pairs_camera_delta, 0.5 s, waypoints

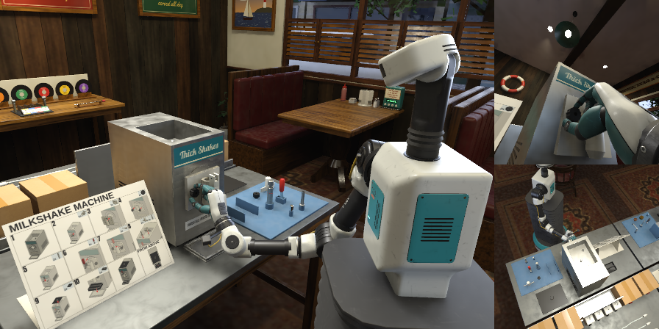R -174 98 1228, -74 -27 62, 20 -96 -18, 19, tips 26 24 124, 15 69 126, 6 45 69, -10 42 62, -22 41 56. Base. Camera 759, 3 -93 -36

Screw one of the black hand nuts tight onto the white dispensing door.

position x=-1 y=+0 z=+0 rotation rx=-0.2 ry=+0.0 rz=-0.2 grip=-12 thumb thumb_x=-18 thumb_y=+10 thumb_z=+0 index index_x=+16 index_y=-11 index_z=-1 middle middle_x=+0 middle_y=+0 middle_z=+0 ring ring_x=+0 ring_y=+0 ring_z=+0 little little_x=+0 little_y=+0 little_z=+0 | base forward=+0 left=+0 turn_left=+0.0
